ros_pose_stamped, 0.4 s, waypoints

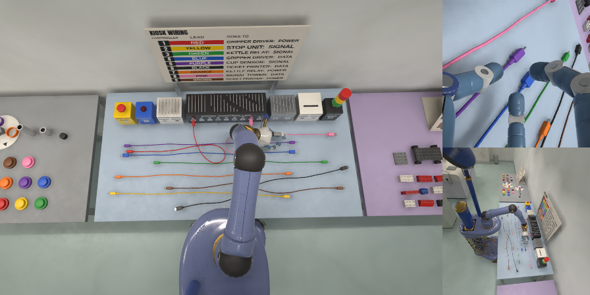R 545 -241 63, 5 -81 -58, -85 -35 40, 31, tips 0 -23 147, 21 12 147, -20 12 147. Base. Camera 189 39 1264, 26 0 -97, -3 -100 0
pose: {position: {x: 0.5448, y: -0.2407, z: 0.0633}, orientation: {x: 0.784, y: -0.422, z: 0.242, w: 0.387}}
gripper: {position: 0.0312}
thumb: {thumb_x: 0.0000, thumb_y: -0.0235, thumb_z: 0.1466}
index: {index_x: 0.0205, index_y: 0.0120, index_z: 0.1468}
middle: {middle_x: -0.0203, middle_y: 0.0120, middle_z: 0.1465}
base: {forward: 0.0000, left: 0.0000, turn_left: 0.000}

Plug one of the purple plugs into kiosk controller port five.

pose: {position: {x: 0.5485, y: -0.2672, z: 0.0389}, orientation: {x: 0.781, y: -0.428, z: 0.238, w: 0.388}}
gripper: {position: 0.0305}
thumb: {thumb_x: 0.0000, thumb_y: -0.0235, thumb_z: 0.1469}
index: {index_x: 0.0206, index_y: 0.0119, index_z: 0.1460}
middle: {middle_x: -0.0198, middle_y: 0.0121, middle_z: 0.1467}
base: {forward: 0.0004, left: -0.0002, turn_left: 0.000}
